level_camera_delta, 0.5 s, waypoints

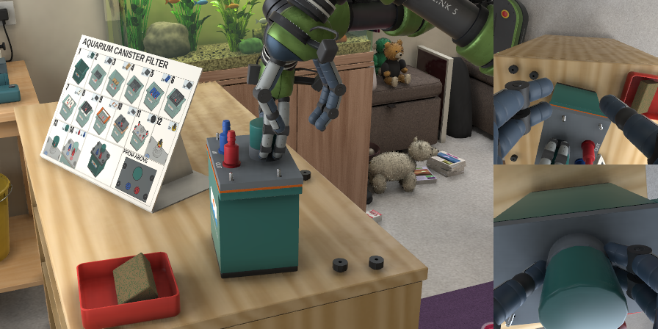R 27 464 1141, -12 99 -5, 14 -3 -99, 45, tips 0 -30 144, 12 31 146, -12 33 147. L 65 349 943, 0 100 0, -95 0 -32, 40, tips 0 30 146, 12 -28 146, -12 -28 147. Base. Camera 672, -1 40 92, 100 2 0

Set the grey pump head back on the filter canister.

R502484500500500500500t500498500i500502500m500502500 L514523512500491500501t500500500i500499500m500499500 B500500500
